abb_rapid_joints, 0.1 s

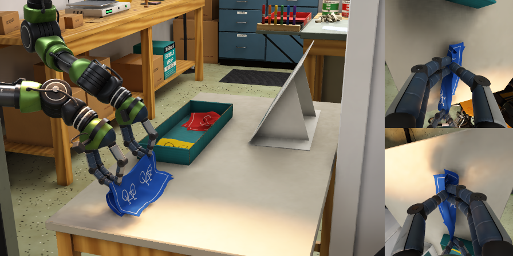R joints -29 -19 102 -44 -37 -126, 433 -101 77, 31 0 -95, -95 0 -31, 0, tips 0 -10 145, 12 4 146, -12 2 147. L joints -33 -18 102 -46 -40 -122, 431 84 77, 31 0 -95, 95 1 31, 0, tips 0 9 145, 12 -4 146, -12 -3 147. Torso joints 770. Base. Camera 1007 -1136 621, -32 89 -34, 94 33 -1
T_ROB_R: MoveAbsJ [-29.2,-19.4,102.4,-43.8,-36.9,-125.9], vmax, fine, tool0;
T_ROB_R: g_MoveTo 0.0;
T_ROB_R: Set_thumb [0.0,-9.8,145.3];
T_ROB_R: Set_index [11.5,4.0,146.2];
T_ROB_R: Set_middle [-11.5,2.4,146.8];
T_ROB_L: MoveAbsJ [-32.6,-18.1,101.5,-46.1,-39.8,-122.3], vmax, fine, tool0;
T_ROB_L: g_MoveTo 0.0;
T_ROB_L: Set_thumb [0.0,9.1,145.1];
T_ROB_L: Set_index [11.5,-4.0,146.3];
T_ROB_L: Set_middle [-11.5,-2.8,146.8];
Set_torso [770.4];
Set_base [0.0,0.0,0.0];

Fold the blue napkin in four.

T_ROB_R: MoveAbsJ [-24.3,-14.2,104.9,-28.0,-43.7,-143.8], vmax, fine, tool0;
T_ROB_R: Set_thumb [0.0,-2.9,142.7];
T_ROB_R: Set_index [11.5,-0.5,144.1];
T_ROB_R: Set_middle [-11.5,-3.3,144.3];
T_ROB_L: MoveAbsJ [-27.5,-13.2,104.1,-30.9,-45.7,-140.0], vmax, fine, tool0;
T_ROB_L: Set_thumb [0.0,2.8,142.6];
T_ROB_L: Set_index [11.5,0.7,144.2];
T_ROB_L: Set_middle [-11.5,2.9,144.1];
Set_base [0.0,-0.2,0.0];
